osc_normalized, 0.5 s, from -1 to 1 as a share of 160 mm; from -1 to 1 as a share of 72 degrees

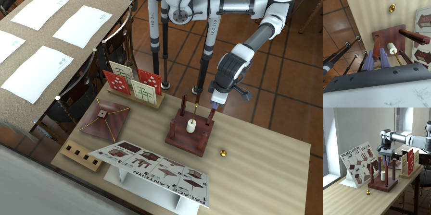R 561 205 230, 0 0 -100, 98 -20 0, 18. Base. Camera 995 98 929, -47 -12 -88, -21 98 -3

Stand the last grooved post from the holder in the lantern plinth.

[-0.004, 0.001, -0.030, 0.000, 0.000, 0.000, 0.99, 0.000, 0.000, 0.000]
